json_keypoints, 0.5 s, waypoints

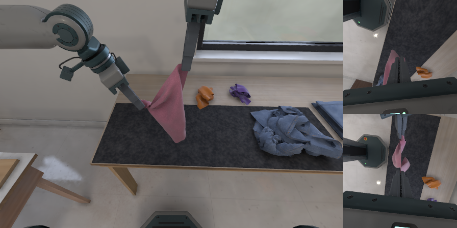R 484 -39 437, 1 8 -100, 100 -3 0, 2. L 474 108 296, 7 -38 -92, 88 46 -13, 2. Base. Head 0 49. Camera 133 1 639, 66 0 -75, 0 -100 0
{"right": {"points": [483.2, -49.3, 556.8, 473.0, -38.9, 437.2, 494.7, -39.6, 437.3]}, "left": {"points": [465.7, 153.2, 406.7, 483.2, 113.1, 294.4, 464.0, 103.0, 297.2]}, "base": [0.0, 0.0, 0.000], "head": [0.000, 0.851]}

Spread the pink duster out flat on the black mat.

{"right": {"points": [487.4, -39.0, 567.9, 478.1, -28.5, 448.3, 498.1, -29.2, 448.3]}, "left": {"points": [467.6, 169.3, 375.3, 485.6, 103.2, 276.3, 465.8, 100.6, 276.5]}}
